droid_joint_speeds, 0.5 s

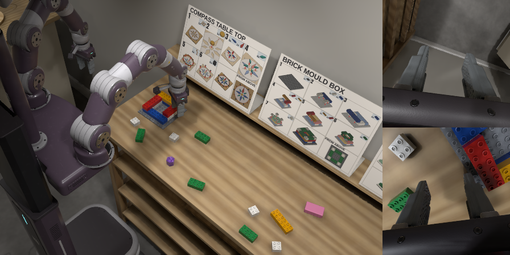R joints -6 41 26 74 0 38 28, 519 -137 100, 1 0 -100, 38 93 0, 48. L joints 22 20 35 98 0 27 -11, 394 322 131, 0 0 -100, -19 98 0, 48. Torso joints 805. Base. Camera -408 -1050 1448, 49 44 -75, 69 -73 2

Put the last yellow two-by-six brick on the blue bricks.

[0.45, 0.06, -0.03, -0.06, 0.01, 0.04, 0.27, 0.48, 0.00, 0.00, 0.00, 0.00, 0.00, 0.00, 0.00, 0.48, 0.000, 0.000, 0.000, 0.000]
